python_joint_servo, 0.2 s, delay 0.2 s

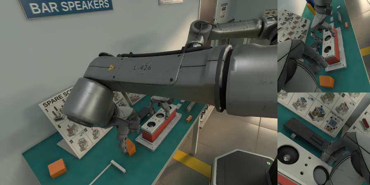R joints 100 2 -101 89 63 -82 129, 573 215 88, 0 -2 -100, 97 -24 1, 55, tips 13 14 134, 26 85 135, 7 85 135, -11 47 60. L joints 82 92 -86 86 142 -72 -80, 562 505 215, 1 0 -100, -16 99 0, 65, tips 12 -11 134, 26 -91 136, 7 -91 135, -11 -43 71. Torso joints 649. Base. Camera 354 772 565, 44 -75 -49, -89 -45 -11
right.servo_j([1.743, 0.035, -1.764, 1.557, 1.102, -1.425, 2.247])
right.gripper.move(0.055)
right.move_thumb(0.013, 0.014, 0.134)
right.move_index(0.026, 0.085, 0.135)
right.move_middle(0.007, 0.085, 0.135)
right.move_ring(-0.011, 0.047, 0.060)
left.servo_j([1.428, 1.603, -1.506, 1.502, 2.472, -1.261, -1.388])
left.gripper.move(0.065)
left.move_thumb(0.012, -0.011, 0.134)
left.move_index(0.026, -0.091, 0.136)
left.move_middle(0.007, -0.091, 0.135)
left.move_ring(-0.011, -0.043, 0.071)
torso.move(0.649)
base.move(0.000, 0.000, 0.000)

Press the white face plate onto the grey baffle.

right.servo_j([1.738, 0.033, -1.765, 1.551, 1.102, -1.422, 2.244])
right.gripper.move(0.040)
right.move_thumb(0.013, 0.026, 0.133)
right.move_index(0.025, 0.078, 0.134)
right.move_middle(0.007, 0.080, 0.134)
